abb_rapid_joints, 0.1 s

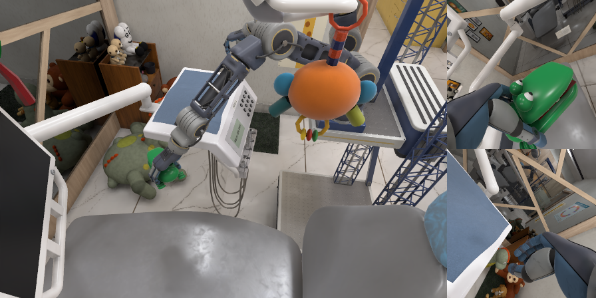R joints 2 19 3 136 25 -23 -19, 660 -146 1119, 16 -7 -98, 97 -15 17, 15, tips 12 26 104, 17 53 105, 3 54 106, -11 54 102. L joints 25 56 -13 78 31 12 -15, 781 491 1020, 2 -7 -100, -76 -65 3, 74, tips 12 5 105, 18 -82 106, 3 -81 105, -10 -77 102. Torso joints 691. Camera 502 1034 1752, 11 -68 -73, -99 -17 0
T_ROB_R: MoveAbsJ [2.1,18.9,3.3,135.7,25.2,-23.1,-18.8], vmax, fine, tool0;
T_ROB_R: g_MoveTo 15.0;
T_ROB_R: Set_thumb [12.3,25.8,104.1];
T_ROB_R: Set_index [17.4,53.1,105.5];
T_ROB_R: Set_middle [3.5,53.7,105.5];
T_ROB_R: Set_ring [-10.6,53.8,102.4];
T_ROB_L: MoveAbsJ [24.9,56.4,-12.7,77.7,31.2,12.5,-14.9], vmax, fine, tool0;
T_ROB_L: g_MoveTo 73.7;
T_ROB_L: Set_thumb [12.0,5.0,104.8];
T_ROB_L: Set_index [17.5,-82.1,106.3];
T_ROB_L: Set_middle [3.0,-80.5,105.3];
T_ROB_L: Set_ring [-10.4,-77.1,102.1];
Set_torso [691.0];

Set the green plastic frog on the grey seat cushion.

T_ROB_R: MoveAbsJ [-5.7,16.9,-2.0,135.7,38.6,-20.6,-24.8], vmax, fine, tool0;
T_ROB_R: Set_thumb [12.3,25.5,104.2];
T_ROB_R: Set_index [17.4,53.2,105.5];
T_ROB_R: Set_middle [2.6,53.1,105.0];
T_ROB_L: MoveAbsJ [29.8,60.3,-9.0,77.2,31.5,8.8,-16.8], vmax, fine, tool0;
T_ROB_L: g_MoveTo 58.6;
T_ROB_L: Set_thumb [13.4,-28.1,105.5];
T_ROB_L: Set_index [16.8,-68.6,108.2];
T_ROB_L: Set_middle [3.5,-65.9,104.3];
T_ROB_L: Set_ring [-10.4,-76.9,102.1];
